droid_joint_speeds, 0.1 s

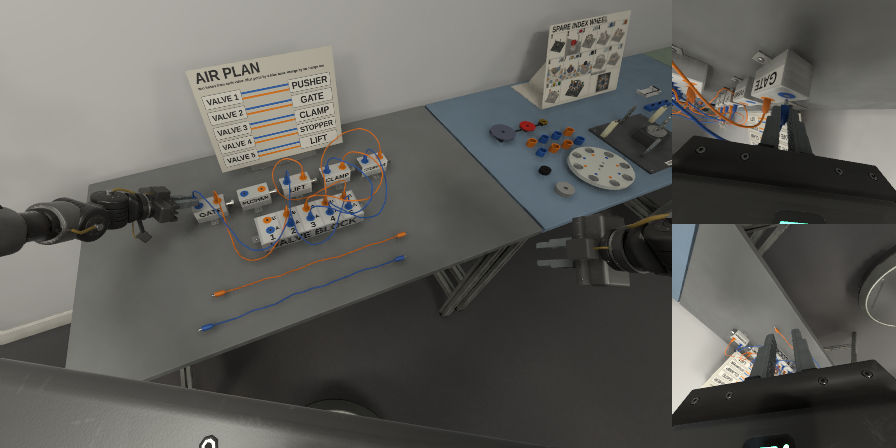R joints 62 71 -66 127 -63 -17 40, 471 -344 248, 41 28 -87, -89 -6 -45, 22. L joints 59 56 -110 58 13 23 82, 634 499 82, 70 -42 -58, 52 86 0, 11. Torso joints 882. Base. Camera 123 10 749, 59 8 -81, 14 -99 0

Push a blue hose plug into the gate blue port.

[0.00, 0.00, 0.00, 0.00, 0.00, 0.00, 0.00, 0.80, -0.06, -0.05, 0.03, -0.08, 0.03, 0.02, 0.00, 1.00, 0.000, 0.000, 0.000, 0.00]
